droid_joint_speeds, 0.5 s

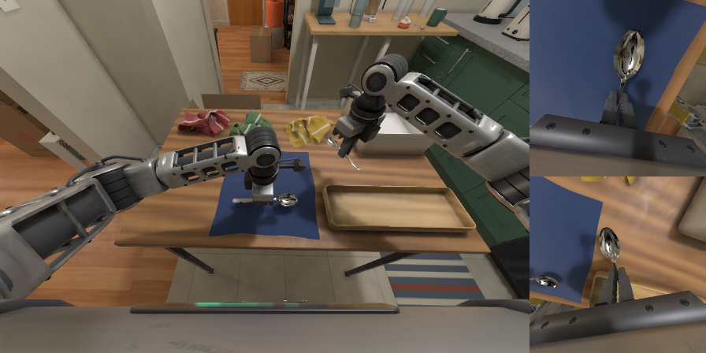R joints 58 42 -55 96 68 -104 15, 467 -229 967, 0 0 -100, 48 -88 0, 6. L joints 53 15 -76 103 56 -99 -11, 355 3 888, 0 -1 -100, -100 2 0, 7. Torso joints 475. Base. Head 0 54. Camera 113 0 1338, 58 0 -81, 0 -100 0

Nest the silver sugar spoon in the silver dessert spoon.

[0.00, 0.00, 0.00, 0.00, 0.00, 0.00, 0.00, 0.96, -0.04, 0.00, -0.04, -0.06, -0.05, 0.07, -0.03, 0.96, 0.000, 0.000, 0.000, 0.000, 0.00, 0.00]
